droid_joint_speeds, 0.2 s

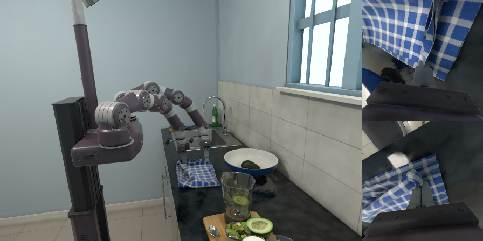R joints -56 78 13 47 -10 37 77, 381 244 938, 13 1 -99, 24 97 4, 6. L joints 18 72 26 48 34 47 -44, 520 239 929, 0 -44 -90, 0 90 -44, 4. Torso joints 924. Camera 213 -1038 1513, 12 96 -24, 99 -14 -6

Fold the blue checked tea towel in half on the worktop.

[0.01, 0.02, -0.02, -0.04, 0.09, -0.06, -0.07, 0.76, 0.00, 0.00, 0.00, 0.00, 0.00, 0.00, 0.00, 1.00, 0.000]
